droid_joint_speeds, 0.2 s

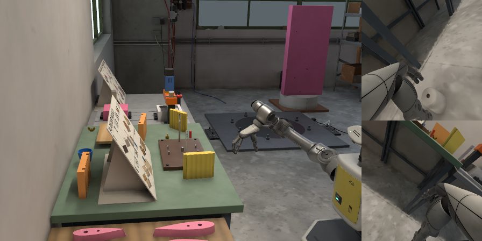R joints 59 88 -18 108 -93 94 -145, 516 -358 657, 0 0 -100, 100 0 0, 104, tips 9 -10 133, 25 112 135, 7 113 135, -11 113 131. L joints 21 55 -25 73 83 -49 -41, 618 518 112, 0 0 -100, -82 58 0, 83, tips 11 -2 134, 26 -100 135, 7 -101 135, -11 -43 72. Torso joints 133. Base. Camera 1132 1470 1448, -13 -94 -31, -99 13 1

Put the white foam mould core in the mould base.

[0.00, 0.00, 0.00, 0.00, 0.00, 0.00, 0.00, 0.00, 0.000, 0.000, 0.000, 0.000, 0.000, 0.000, 0.000, 0.000, 0.000, 0.000, 0.000, 0.000, 0.08, -0.17, -0.02, -0.30, 0.06, 0.03, -0.26, 0.21, 0.000, 0.000, 0.000, 0.000, 0.000, 0.000, 0.000, 0.000, 0.000, 0.000, 0.000, 0.000, 0.000, 0.000, 0.000, 0.00]
